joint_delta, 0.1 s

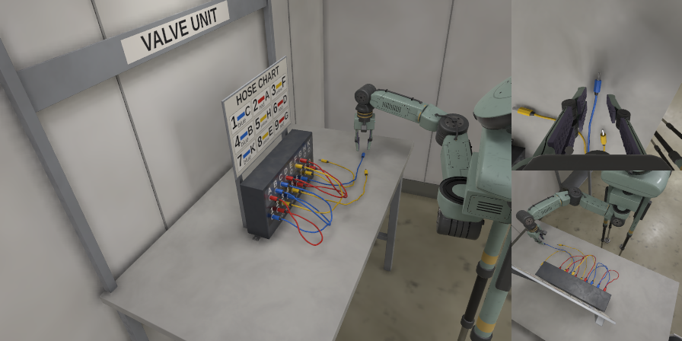R joints 84 107 -89 69 104 -96 62, 633 -471 67, 1 -4 -100, -97 -23 0, 34. Torso joints 589. Base. Camera 267 990 934, 46 -70 -54, -87 -48 -11

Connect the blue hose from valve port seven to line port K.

R503491496506488510502500 B500500500
